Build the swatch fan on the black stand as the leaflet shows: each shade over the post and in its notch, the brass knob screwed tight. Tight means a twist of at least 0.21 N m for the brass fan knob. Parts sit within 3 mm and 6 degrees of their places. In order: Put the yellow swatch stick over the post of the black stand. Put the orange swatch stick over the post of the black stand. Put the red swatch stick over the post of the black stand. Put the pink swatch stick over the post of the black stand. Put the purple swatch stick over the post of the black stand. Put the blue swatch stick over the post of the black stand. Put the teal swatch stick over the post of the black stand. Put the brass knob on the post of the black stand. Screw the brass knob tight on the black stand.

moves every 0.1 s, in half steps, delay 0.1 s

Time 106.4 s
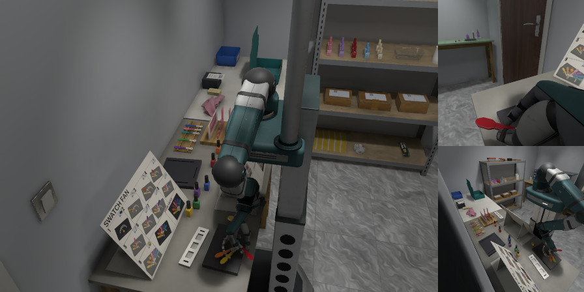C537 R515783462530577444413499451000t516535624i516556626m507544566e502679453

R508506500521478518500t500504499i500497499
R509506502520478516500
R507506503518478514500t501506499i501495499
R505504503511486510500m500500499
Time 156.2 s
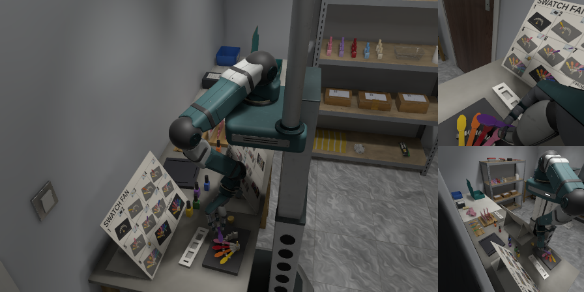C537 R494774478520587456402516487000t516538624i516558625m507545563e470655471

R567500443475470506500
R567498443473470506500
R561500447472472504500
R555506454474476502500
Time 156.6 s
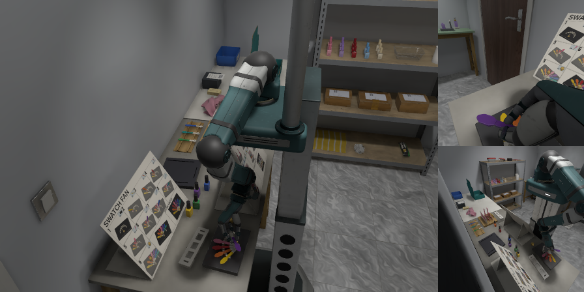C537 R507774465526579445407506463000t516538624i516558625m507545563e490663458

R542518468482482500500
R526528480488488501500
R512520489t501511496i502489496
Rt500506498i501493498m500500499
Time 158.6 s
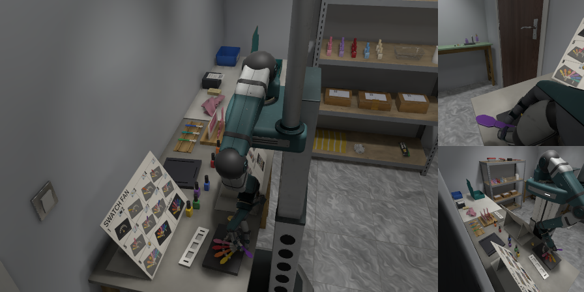C537 R515780462530574439411498453000t515537624i516558625m507544563e503675459

R499502506
R500500502
R505500497500498498500
R504500501t501506498
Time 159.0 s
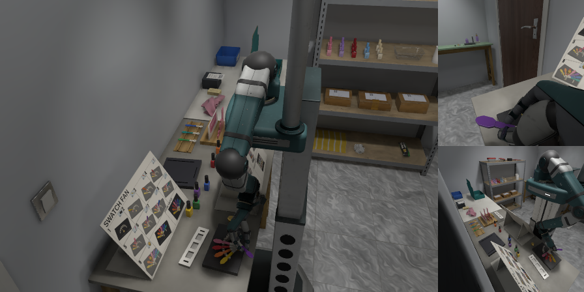C537 R515781463530573439412498453000t515537624i516558625m507544563e504675459

R500500508500500502500t502506498
R501500504500500500500
R503500497m500500501
R500502498
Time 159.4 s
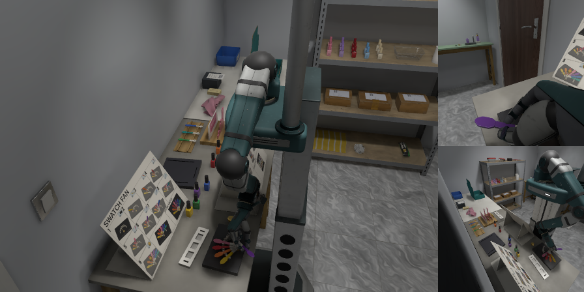C537 R516781463531573439412498453000t515538624i516559625m507544563e504676459

R494504501500502502500
R494504499
R497506497500500500500
R500508498
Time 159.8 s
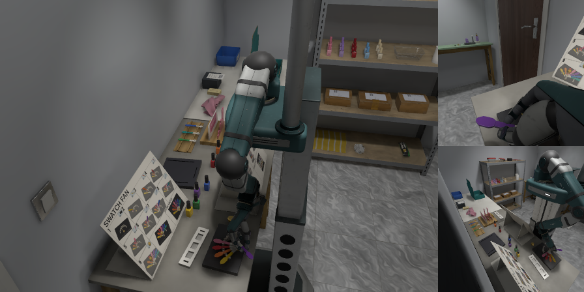C537 R515782463530574439412498453000t516538624i516559625m507544564e504676459

R500508500
hold
hold
hold
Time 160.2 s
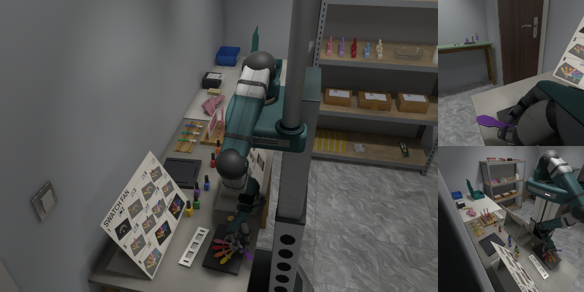C537 R515783462530573439412498453000t516538624i516559625m507544564e504677460

Rt501504499i500497500
Rt500493502i500508502m499498511
Rt499476503i499527503m498505536
Rt499464502i502538501m496539557
Rt500461498i504534498m496556548
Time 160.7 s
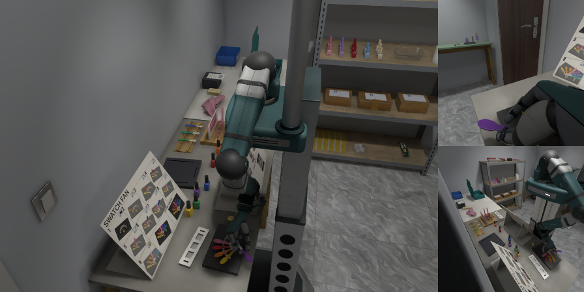C537 R515783462530574439412498453010t516530626i516569627m507541578e504677459

Rt500472496i505521496m498554523
Rt500484496m502529503
Rm502513499
hold
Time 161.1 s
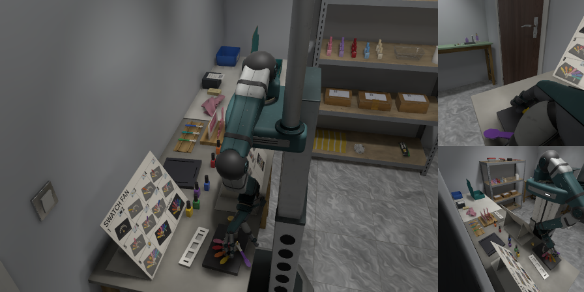C537 R515783462530574439412498453096t515491624i520604625m503601626e504677459

Rm500503500
Rt500499500
hold
hold
R501492498510492508500
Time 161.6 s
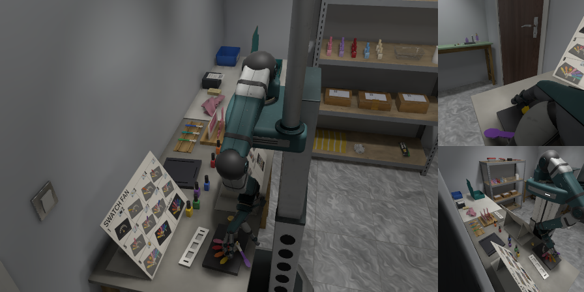C537 R515783462530574439412498453096t515487623i521605624m504606625e504677459

R503486493522480515500
R505488485534470523500
R504490481541460525500
R506492480545454526500
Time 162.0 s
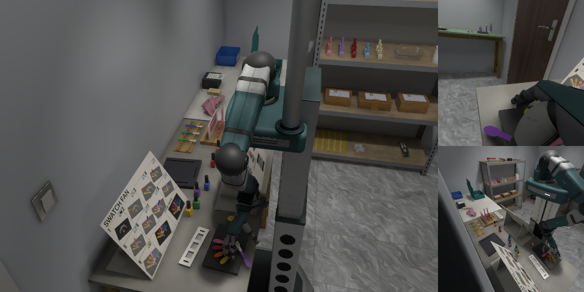C537 R515781461529587459421497439096t515488623i521605624m504606625e503668455

R506494482545450524500
R506496482542448523500
R506498482539446520500
R508498482539444518500
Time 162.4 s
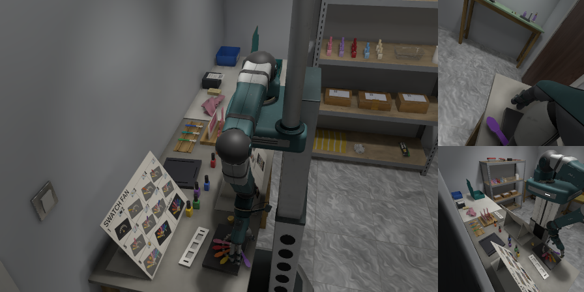C537 R516781459519598499448509415096t515488623i521606624m504606625e505651447

R509498484539444516500
R509498486538442514500
R507500486537442510500
R507502488537440508500
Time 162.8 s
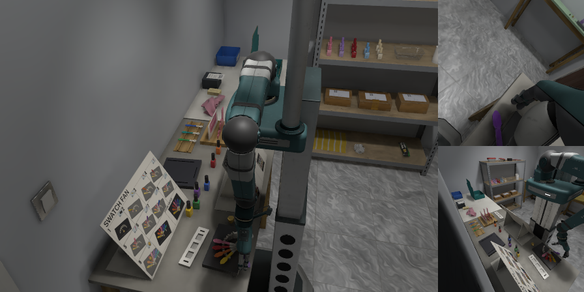C537 R517781457502595531486531406096t515488623i521606624m504606625e510638444

R508504490534440506500
R509508494531442503500
R507512496529448501500
R506522501522460499500
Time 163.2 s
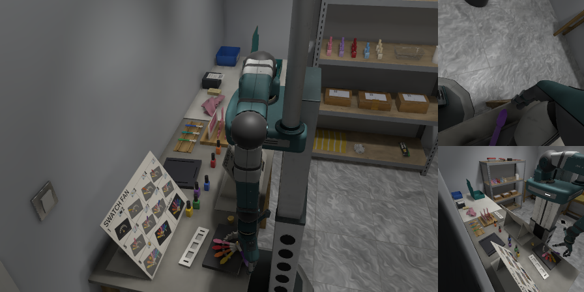C537 R517782456480585549524553419096t515488623i521606624m504606625e515634442

R503528503516472498500
R496522511508484498500
R490510519
R487504526
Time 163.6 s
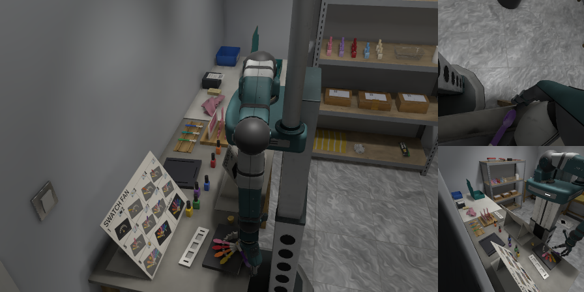C537 R517786457471580553538560430096t515488623i521606624m504606625e517639442

R489500523
R493498514
R497494505
R500488500
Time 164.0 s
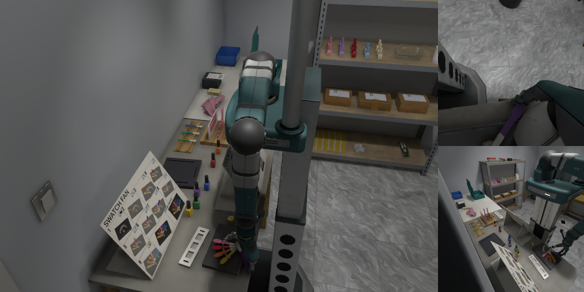C537 R515786461471580553538560430096t515488623i521606624m504606625e514639443

R500480500500502500500
R500472498500504500500
R498468492500510500500
R491476490500524500500
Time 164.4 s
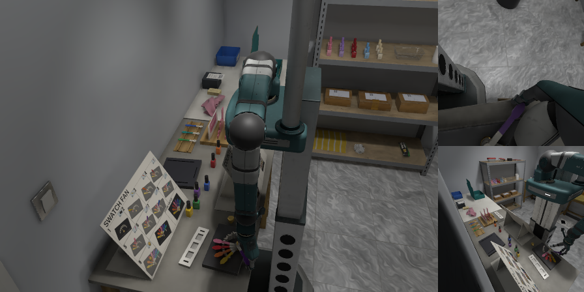C537 R515781461473580553536560429096t515488623i521606624m504607625e514635443

R483486488500540500500
R473488490502558500500
R463486492500574500500
R458484497500580500500
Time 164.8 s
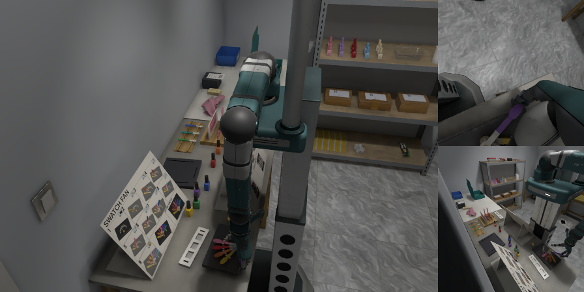C537 R511778459493580560510560421096t515488623i521606624m504607625e508631444

R460486505500580500500
R461492511500580500500
R463498517500580500500
R466500522500582500500
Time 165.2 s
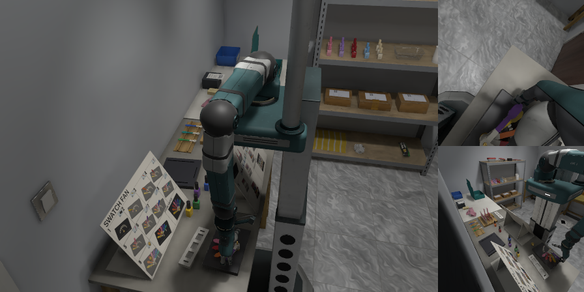C537 R504776460528580553463560429096t515488623i521606624m504607625e496628448

R469500526500582500500
R474500531500580500500
R478500536500580500500
R484498539500580500500
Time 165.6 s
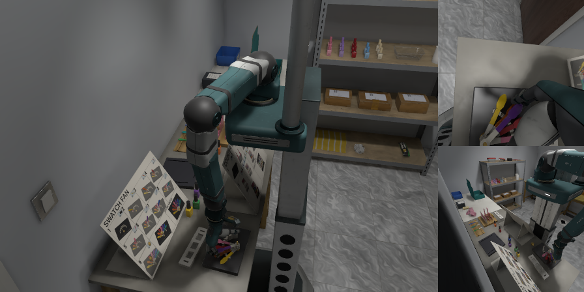C537 R498776465554580528429560464096t515488623i521606624m504607625e484629454

R489498540498580500500
R497500540500580500500
R503502538500578500500
R506500536500572500500
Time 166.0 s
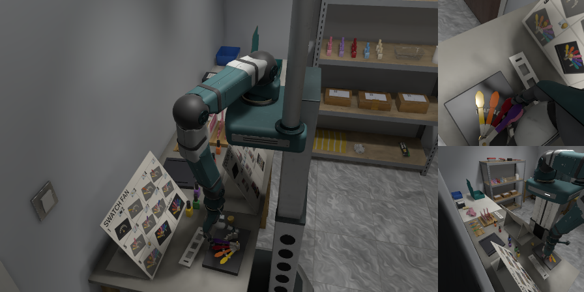C537 R497775472560580492421560511096t515488623i521606624m504607625e476630460

R510500533500566500500
R510500524500552500500
R510500516500536500500
R506500509500520500500
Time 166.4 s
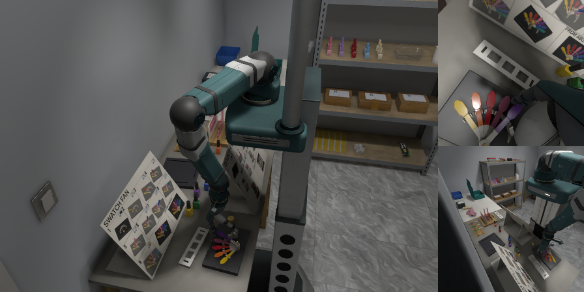C537 R498775477550580467433560543096t515488623i521606624m504607625e474633462

hold
hold
hold
R500502502500504500500
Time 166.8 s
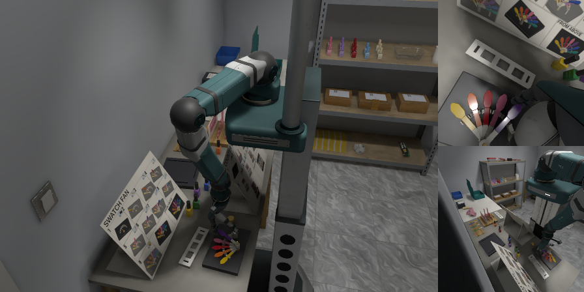C537 R499775477548580464436560547096t515488623i521606624m504607625e474634462

R501506504500506500500
R501512504500504500500
R500516502500502500500
R499518502
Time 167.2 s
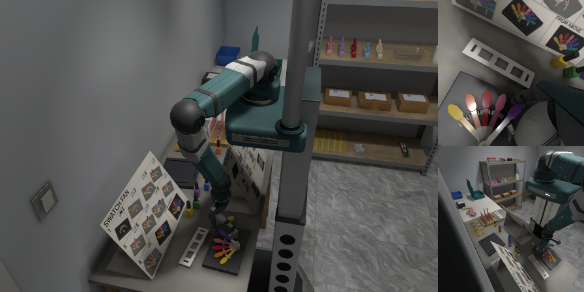C537 R499777478547580463437560549096t515488623i521606624m504607625e474635462

R497516503
R493508506
R490502509
R485500514
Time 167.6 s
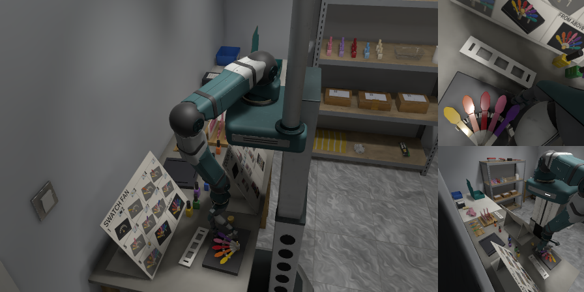C537 R498780479547580463437560549096t515488623i521606624m504607625e473638463

R481498515
R481488515
R486478511
R497468503
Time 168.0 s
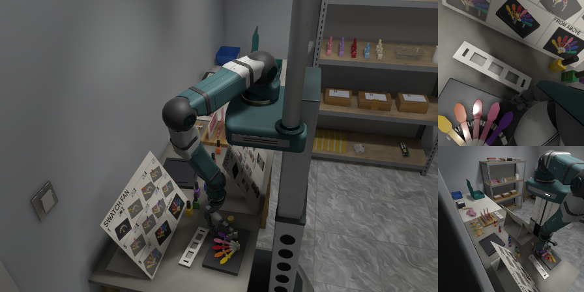C537 R494778482547580463437560549096t515488623i521606624m504607625e467637468

R507462496
R507474494
hold
R500498500
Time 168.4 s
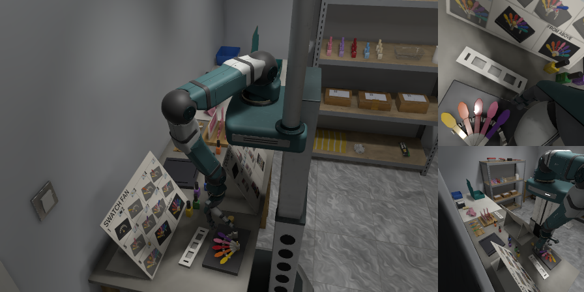C537 R495772481547580463437560549096t515488623i521606624m504607625e467631468

hold
hold
Rm500493500
Ri498500500m500467494
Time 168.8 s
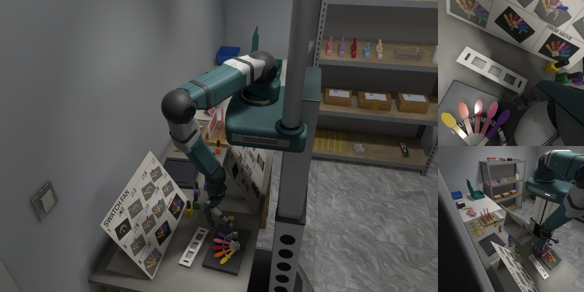C537 R495772481547580463437560549096t515488623i521606624m504606625e467630468

Ri496500500m501445473
Ri495500499m502450457
Rm502473461
Rm501491479
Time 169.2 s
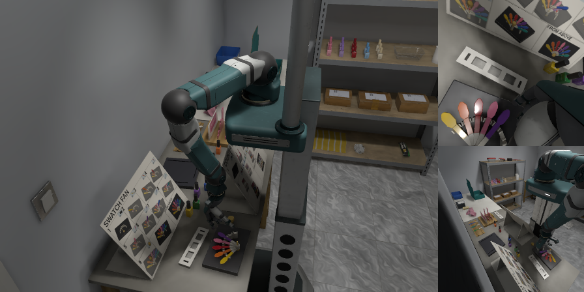C537 R495772481547580463437560549073t515488623i516605624m505548591e467630468

Rm500498493
Rm500499494
hold
hold
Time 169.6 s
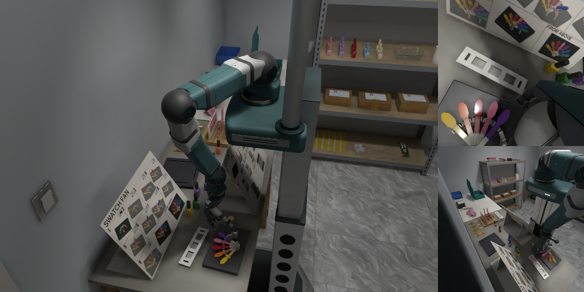C537 R495772481547580463437560549072t515488623i515605623m506543576e467630468

hold
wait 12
R493480514500502500500t500510501i500482502
R486462528499504502500t500512501i500481502
R478464546499508502500t500514501i500484501
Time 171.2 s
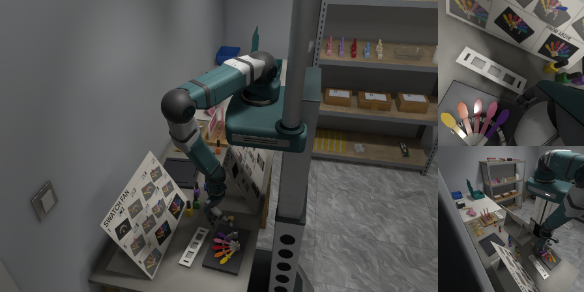C537 R494771482547580463437560550067t515490624i515601624m506543574e466629469

R473478562499510502500t500512500i500487500
R472488566499512504500t500513500i500487500
R474494566499512504500t500512500i500488500
R476496565499510504500t500512500i500488500
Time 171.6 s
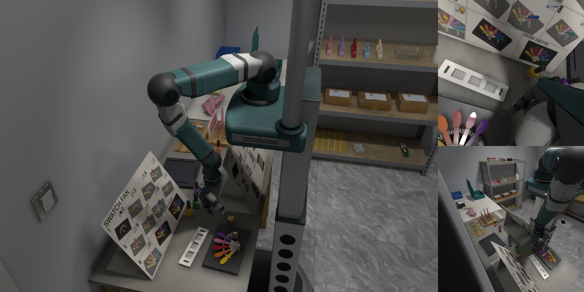C537 R488765494542580458440559553039t515507624i515579625m506543574e454625486

R475498568499510504500t500510500i500490500
R475496568499512506500t500509500i500495500
R475494569501514506500t500510500i500496500
R476492571501514506500t500502499i500495499
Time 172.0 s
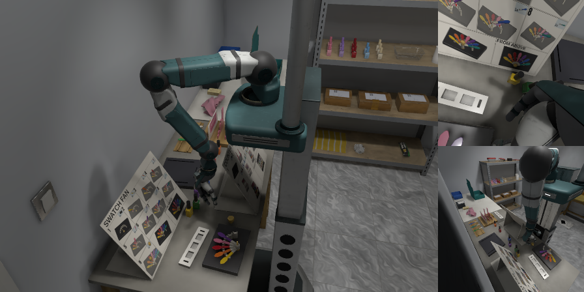C537 R483764508536582455442557558020t515520624i515567625m506543574e446626510

R478490573503512505500t501513496i502483495m500500498
R477490577503512505500t500503499i500497499m500501500
R474490582503514505500t501514497i501490497m500500499
R473490588503516505500t499498502i498509503m500500502
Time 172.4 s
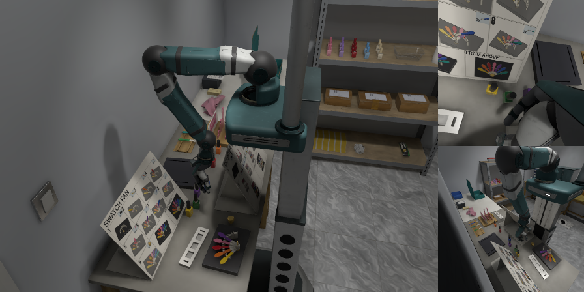C537 R478762523528584453446554564004t516531622i517556623m506543573e445623535

R475488594505516505500t500502500i500499500m501500500
R475488602505516505500t499494502i499509502m500500501
R474490611505518505500
R477490620508520506500
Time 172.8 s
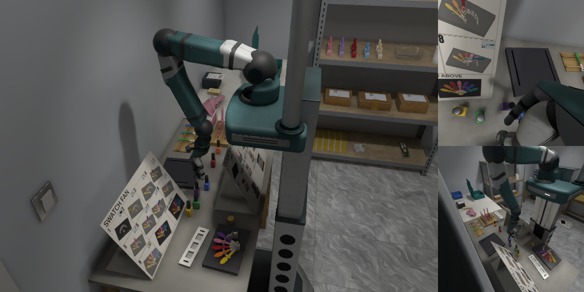C537 R471760543519586453452550572004t515532623i516560624m506543574e452617560

R478490626508520506500
R481490628508520506500
R480488626508520506500
R484490627510522508500
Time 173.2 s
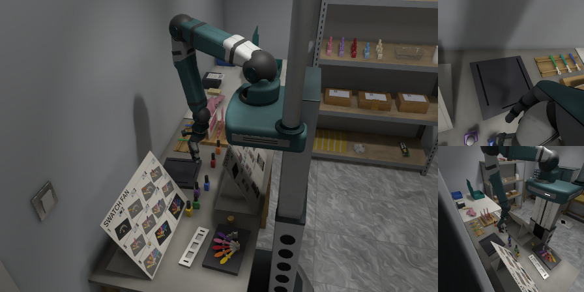C537 R466758568508589455462544581010t515529624i516565625m506543574e465612579

R489492628510522508500
R491490627510522508500
R491490627510522508500
R491492627511522510500
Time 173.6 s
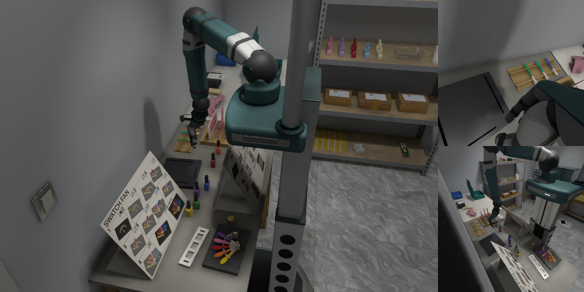C537 R462756596496592461474537589010t515529624i516565625m506543574e476609590

R491494627512522509500
R493494627513520511500
R495494627513520511500
R497494626513522511500
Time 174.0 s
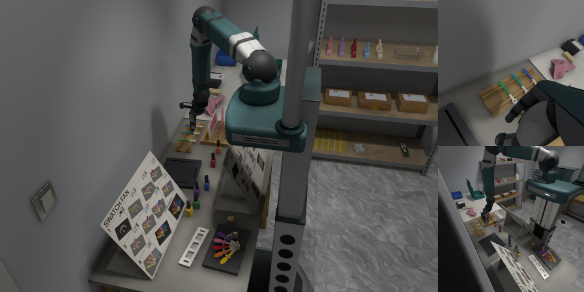C537 R459755623484594470486528595010t515529624i516565625m506543574e485611597

R497494626515522513500
R497496626516522515500
R497498626516520515500
R497498626516520515500
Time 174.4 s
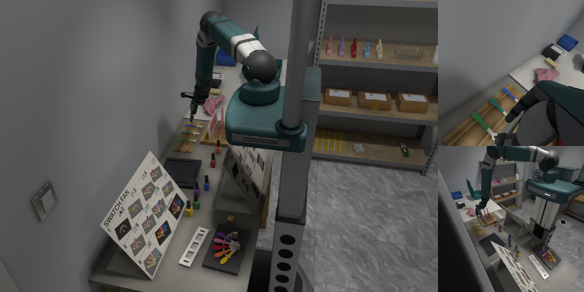C537 R457753651471594482500519598010t515529624i516565625m506543574e491618602

R496498624516520517500
R498498613516518515500
R498498599513514513500
R499498576513512511500
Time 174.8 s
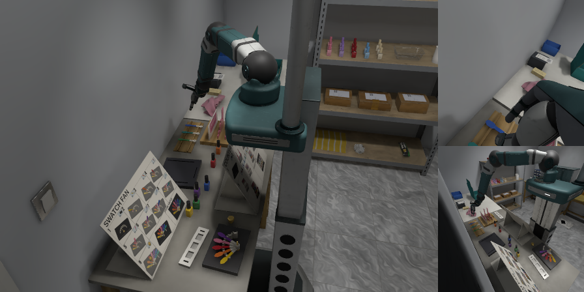C537 R455753678460592497512509599010t515529624i516565625m506543574e496630605

R500500553510508508500
R499500529505504505500
R500500510
hold
